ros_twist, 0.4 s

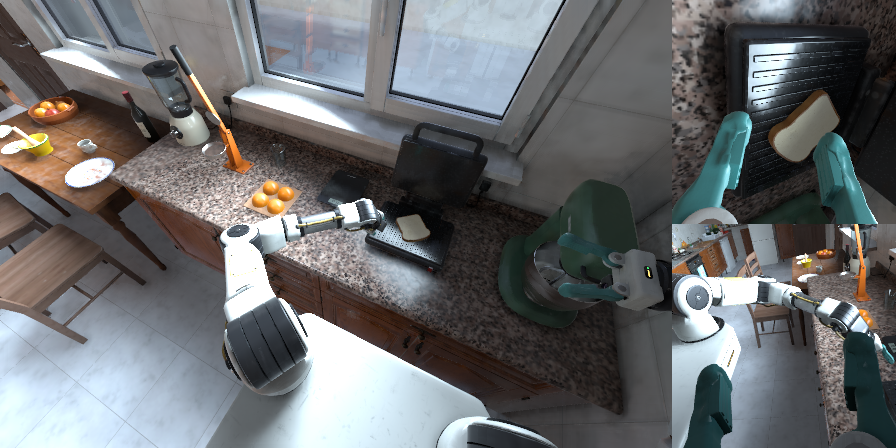R 346 -192 538, -6 99 -12, 99 7 10, 72. L 561 160 175, 54 -8 -84, 83 -13 54, 42. Camera 9 33 904, 54 27 -80, 45 -89 0

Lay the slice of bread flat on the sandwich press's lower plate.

finished: true
